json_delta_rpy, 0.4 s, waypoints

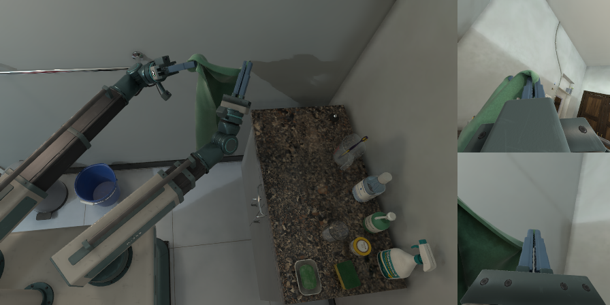R 516 -615 1425, 77 -34 54, -50 -85 18, 3. L 530 -459 1427, -33 -77 55, -64 61 46, 3. Camera -75 -443 2075, 43 -12 -90, -11 -99 7

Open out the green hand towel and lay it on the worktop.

{"right": {"position": {"x": -12.8, "y": -23.7, "z": 0.0}, "rotation": {"roll": 0.5, "pitch": -0.8, "yaw": -1.8}, "grip": 0.01}, "left": {"position": {"x": -11.7, "y": -13.7, "z": 0.0}, "rotation": {"roll": 3.6, "pitch": 10.7, "yaw": -12.4}, "grip": 0.00}}
